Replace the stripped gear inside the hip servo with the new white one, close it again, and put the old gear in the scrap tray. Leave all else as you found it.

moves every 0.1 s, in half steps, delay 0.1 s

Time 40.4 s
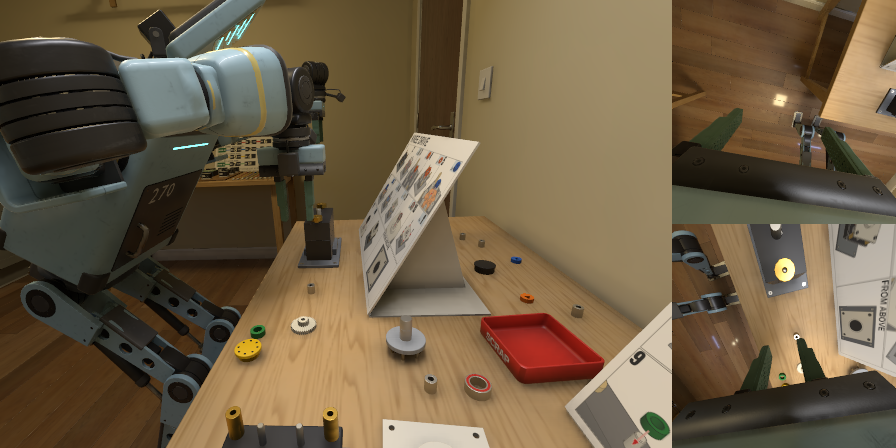C518 R486543390500600500600500494036e447497322 L490517530500600500494500400110e439496579

R523498567e545492553
R521498565
R515504558
R513512548
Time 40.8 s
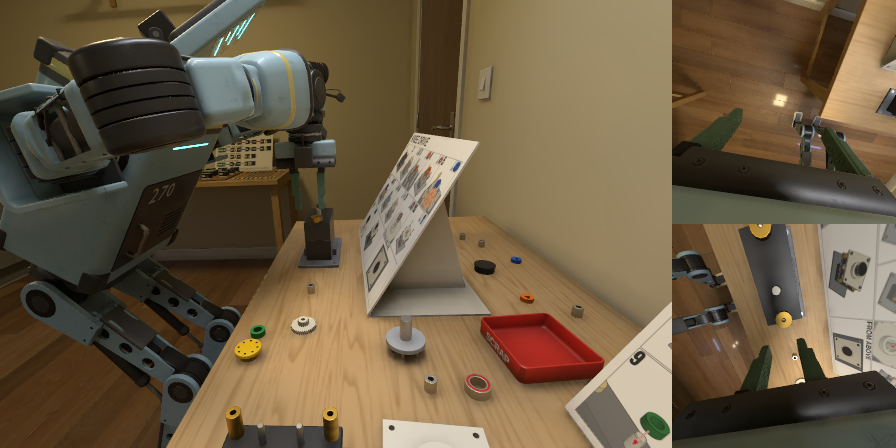C518 R490543405500600500600500494036e457494334 L490517530500600500494500400110e439496579

R510524531
R507534517
R503534507
R500526502
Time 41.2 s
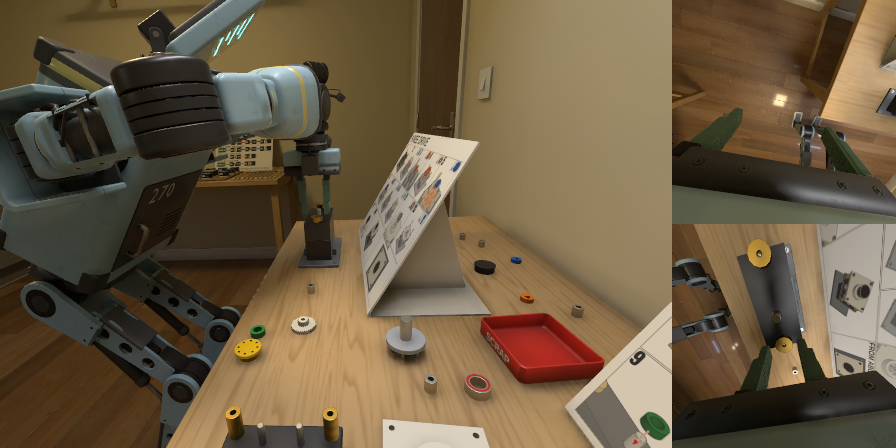C518 R492548411500600500600500494036e461497340 L490517530500600500494500400110e439496579

R500514500
hold
hold
hold
R500500500500500500494
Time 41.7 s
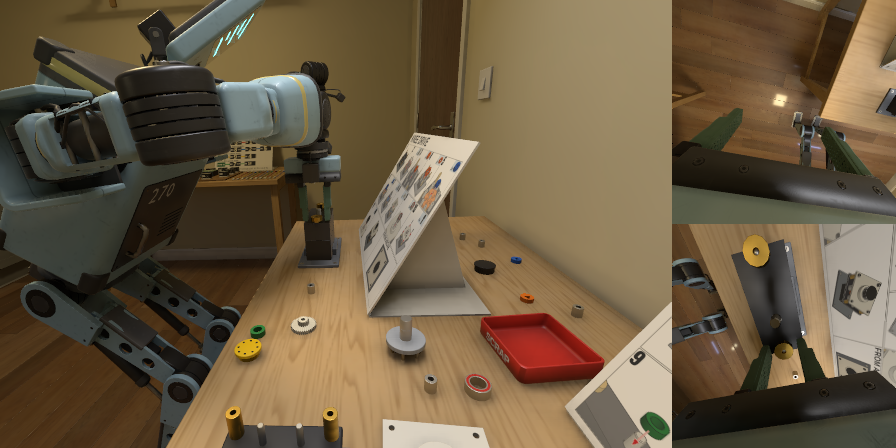C518 R492551411500600500600500494036e461499340 L490517530500600500494500400110e439496579

hold
R500500500500500500494
hold
R500500500500500500494
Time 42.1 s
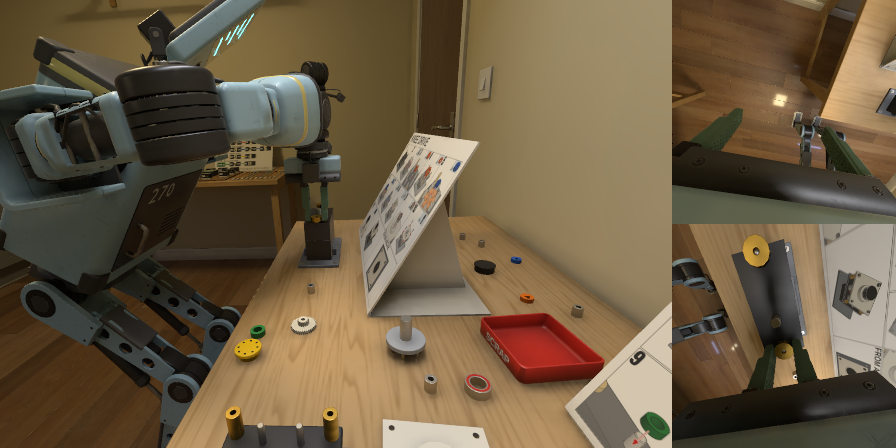C518 R492551411500600500600500494024e461499340 L490517530500600500494500400110e439496579

hold
R500500500500500500494
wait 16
R500500500500492500500
R500500500500480500500
